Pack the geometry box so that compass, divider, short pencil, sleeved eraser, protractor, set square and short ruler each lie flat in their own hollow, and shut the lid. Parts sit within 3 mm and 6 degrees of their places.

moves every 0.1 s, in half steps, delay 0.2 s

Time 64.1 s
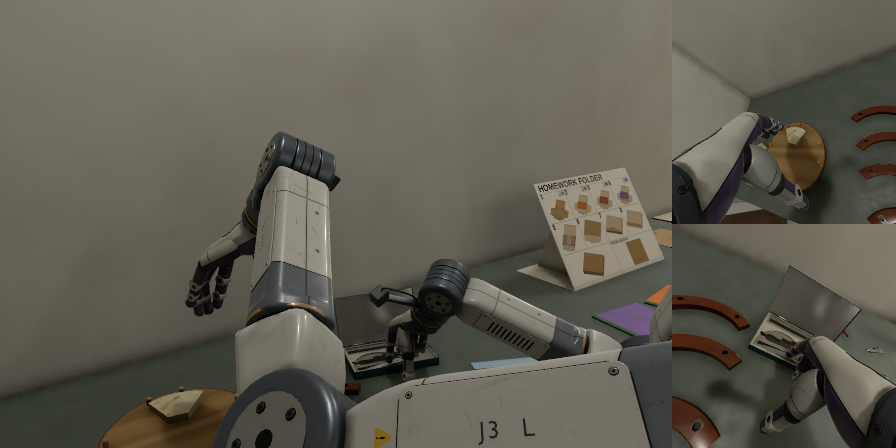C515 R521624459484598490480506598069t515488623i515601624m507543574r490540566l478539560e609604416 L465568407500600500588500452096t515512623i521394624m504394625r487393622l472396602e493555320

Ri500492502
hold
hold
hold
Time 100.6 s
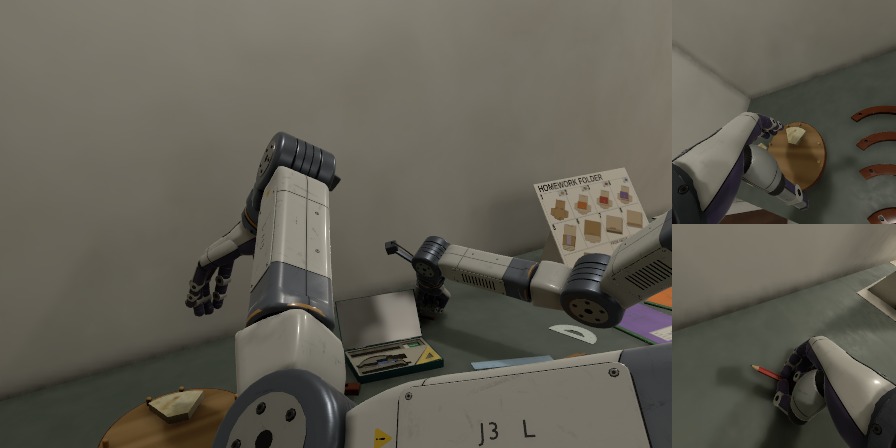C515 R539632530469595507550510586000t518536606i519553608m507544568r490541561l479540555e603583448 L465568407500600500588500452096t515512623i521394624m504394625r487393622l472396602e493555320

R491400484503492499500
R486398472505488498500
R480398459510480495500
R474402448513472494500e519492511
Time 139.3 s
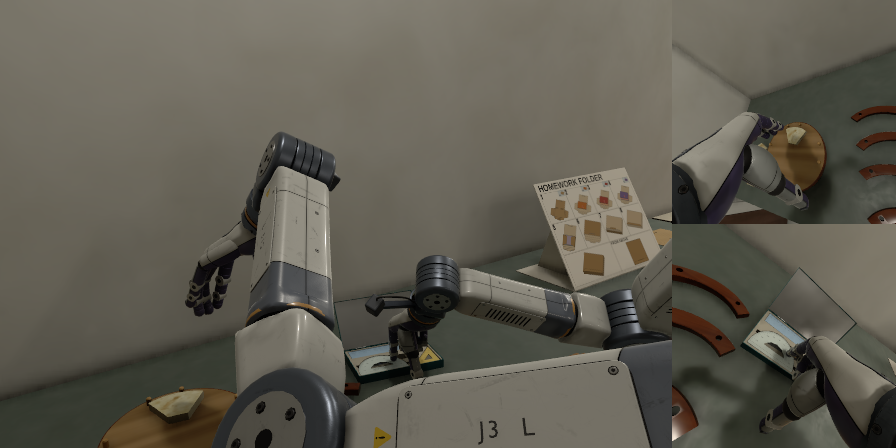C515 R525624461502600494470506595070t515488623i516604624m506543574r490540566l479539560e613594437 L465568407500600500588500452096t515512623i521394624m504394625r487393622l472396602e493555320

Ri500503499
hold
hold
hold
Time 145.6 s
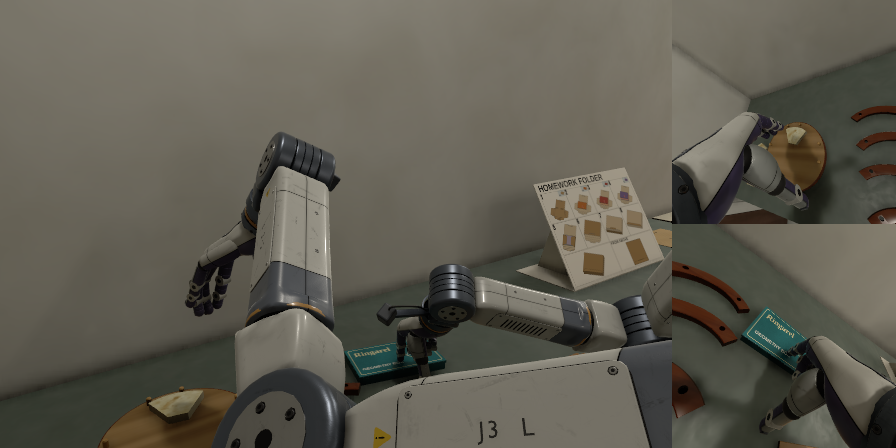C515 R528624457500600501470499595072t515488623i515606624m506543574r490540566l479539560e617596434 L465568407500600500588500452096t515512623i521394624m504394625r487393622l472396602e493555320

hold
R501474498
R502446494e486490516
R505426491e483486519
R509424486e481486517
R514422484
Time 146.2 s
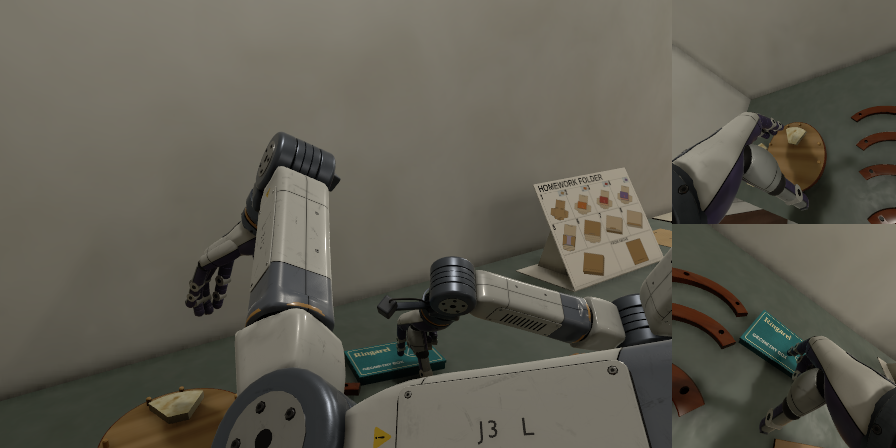C515 R528619456499600501470499595072t515488623i515606624m506543574r490540566l479539560e616595436 L465568407500600500588500452096t515512623i521394624m504394625r487393622l472396602e493555320

R517424483
R513434481e479484518
R505448480500500500500e492434578
R508460482e504392616
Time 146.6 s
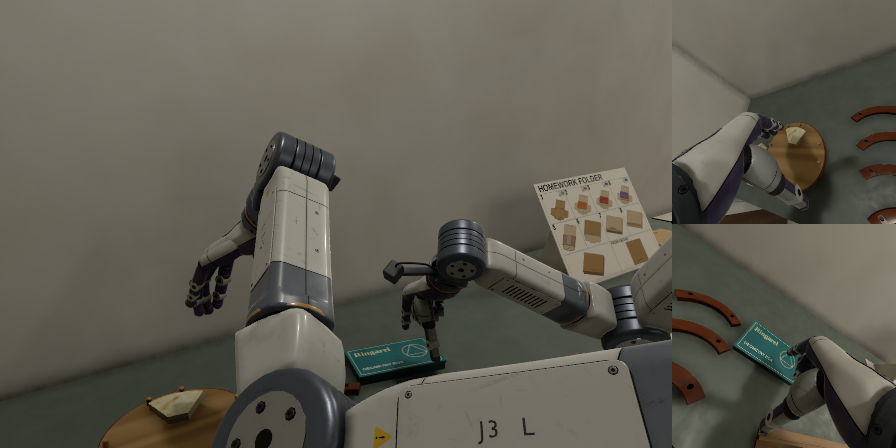C515 R531603453499600501470499595072t515488623i515606624m506543574r490540566l479539560e612593439 L465568407500600500588500452096t515512623i521394624m504394625r487393622l472396602e493555320

R516466484e506380610
R521470478e500394578
R516478478e497420552
Re498458525
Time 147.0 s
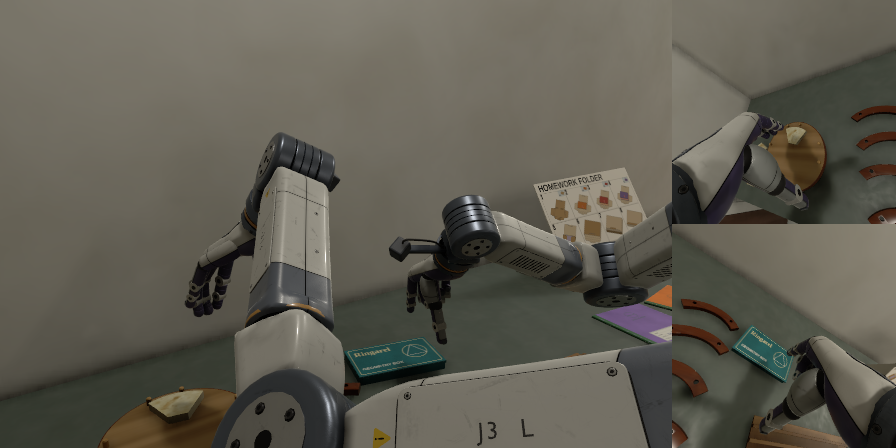C515 R533594449499600502470498595072t515488623i515606624m506543574r490540566l479539560e612576456 L465568407500600500588500452096t515512623i521394624m504394625r487393622l472396602e493555320

R501498496498500499500
R499500502
hold
hold
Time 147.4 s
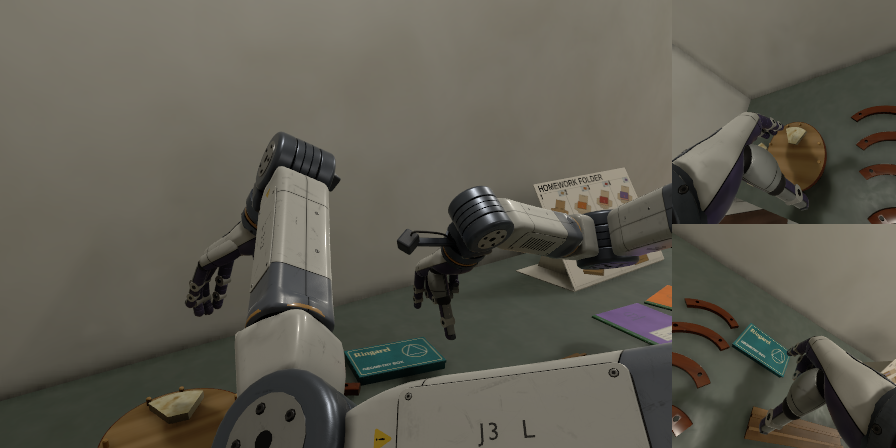C515 R535591446499600501470498595072t515488623i515606624m506543574r490540566l479539560e612566463 L465568407500600500588500452096t515512623i521394624m504394625r487393622l472396602e493555320

hold
hold
hold
hold
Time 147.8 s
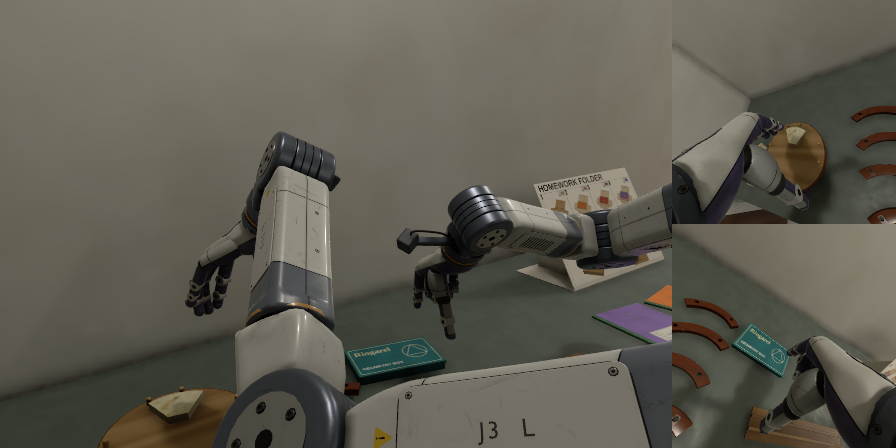C515 R535591446499600501470499595072t515488623i515606624m506543574r490540566l479539560e612566463 L465568407500600500588500452096t515512623i521394624m504394625r487393622l472396602e493555320

hold
hold
hold
hold
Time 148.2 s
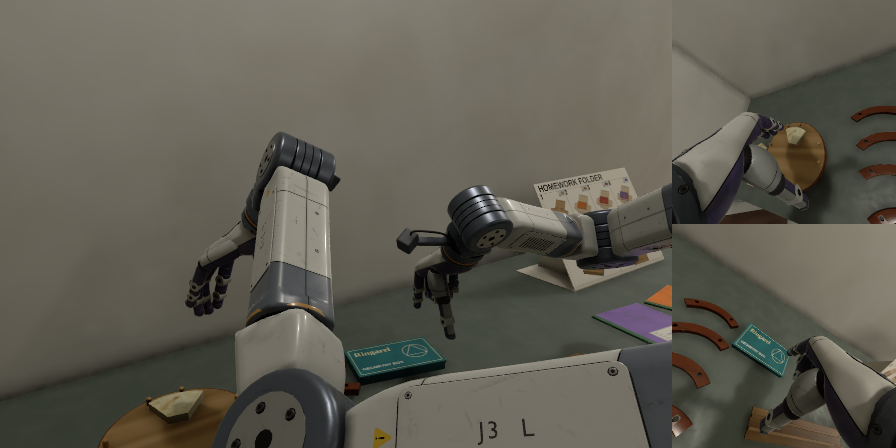C515 R535591447499600501470499596072t515488623i515606624m506543574r490540566l479539560e612566463 L465568407500600500588500452096t515512623i521394624m504394625r487393622l472396602e493555320

done
